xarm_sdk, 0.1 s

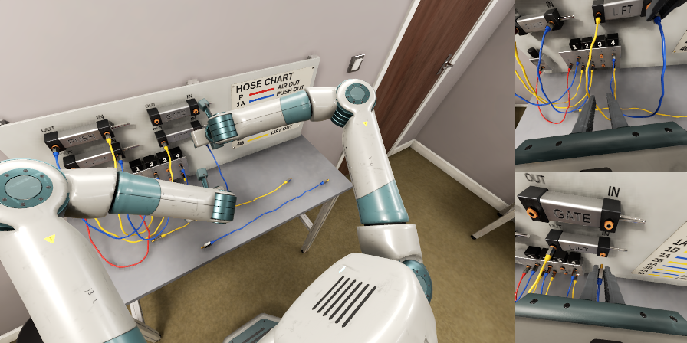R 748 -78 284, 71 -1 -71, -1 -100 0, 14. L 584 51 196, 69 14 -71, 15 -99 -5, 27. Base. Camera 111 124 868, 54 -38 -75, -52 -85 6
right.set_servo_cartesian([747.9, -78.5, 284.4, -179.9, -45.0, -0.9])
right.set_gripper_position(96)
left.set_servo_cartesian([583.5, 50.5, 195.6, -175.6, -44.7, 5.3])
left.set_gripper_position(182)
base.move(0.0, 0.0, 0.0)

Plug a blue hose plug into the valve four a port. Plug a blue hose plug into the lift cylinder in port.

right.set_servo_cartesian([766.3, -78.4, 285.9, -180.0, -44.5, -0.8])
right.set_gripper_position(0)
left.set_servo_cartesian([583.7, 50.4, 195.6, -175.6, -44.7, 5.3])
base.move(0.1, 0.0, 0.0)
